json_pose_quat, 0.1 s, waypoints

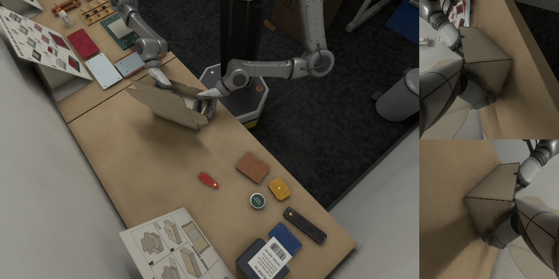R 597 -108 826, 76 -5 -65, 1 100 -6, 10, tips 16 36 133, 24 62 133, 6 63 133, -11 64 131. L 585 101 824, 75 8 -66, -6 100 6, 5, tips 16 -34 134, 24 -56 135, 7 -55 136, -11 -54 133. Base. Camera 968 371 1654, -34 -22 -91, -44 90 -5
{"right": {"position": [0.597, -0.108, 0.826], "rotation": [0.416, -0.008, 0.909, -0.030], "gripper": 0.010, "thumb": [0.016, 0.036, 0.133], "index": [0.024, 0.062, 0.133], "middle": [0.006, 0.063, 0.133], "ring": [-0.011, 0.064, 0.131]}, "left": {"position": [0.585, 0.101, 0.824], "rotation": [0.410, -0.014, 0.911, 0.038], "gripper": 0.005, "thumb": [0.016, -0.034, 0.134], "index": [0.024, -0.056, 0.135], "middle": [0.007, -0.055, 0.136], "ring": [-0.011, -0.054, 0.133]}, "base": [0.000, 0.000, 0.000]}

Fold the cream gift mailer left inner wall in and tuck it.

{"right": {"position": [0.594, -0.106, 0.824], "rotation": [0.424, -0.007, 0.905, -0.025], "gripper": 0.001, "thumb": [0.017, 0.050, 0.129], "index": [0.023, 0.058, 0.132], "middle": [0.006, 0.061, 0.134], "ring": [-0.011, 0.062, 0.131]}, "left": {"position": [0.591, 0.105, 0.818], "rotation": [0.420, -0.008, 0.907, 0.031], "gripper": 0.000, "thumb": [0.018, -0.052, 0.129], "index": [0.023, -0.049, 0.132], "middle": [0.006, -0.049, 0.133], "ring": [-0.011, -0.049, 0.130]}, "base": [0.000, 0.000, 0.001]}
